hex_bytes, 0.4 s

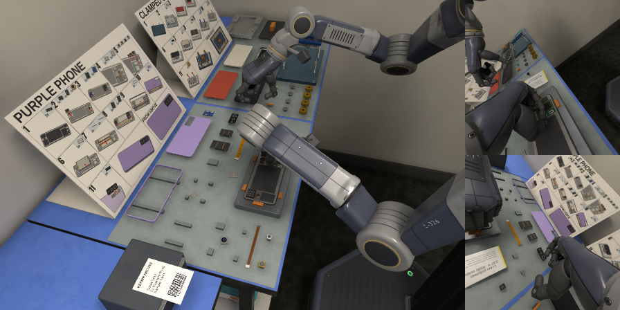R 55 568 785, 0 100 0, -96 0 -27, 26, tips 16 18 106, 17 75 107, 6 44 75, -10 40 66, -21 39 60. L 89 618 589, 0 100 0, -30 0 -95, 0, tips 17 -40 106, 19 -51 108, 6 -44 74, -10 -40 66, -21 -39 59. Base. Camera 636, -2 71 71, 100 3 0

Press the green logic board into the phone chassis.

800800800800800800BA88008008008008008008008008008008008008008008007FB7FB834800800800FFF8057EC7E98068197F18018007C18018077C38048017E0800800800
